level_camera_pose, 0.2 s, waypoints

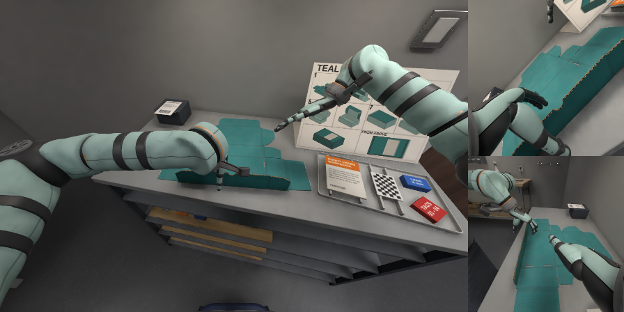R 199 276 338, -11 78 -62, -84 25 48, 24, tips 47 87 62, 22 118 84, 3 129 86. L -37 368 281, -1 100 -7, -9 -7 -99, 75, tips 13 5 104, 18 -79 105, 3 -84 105. Base. Head 0 31. Camera 1265, 0 72 70, 100 0 0
R550569335489578438416525548024t500500500i500500500m500500500 L491592320499600493491493401075t500500500i500500500m500500500 B500500500 E500500

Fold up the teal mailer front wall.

Ri500502497 L491593320500600494491494401064t500495500i500506500m500505500 E499500
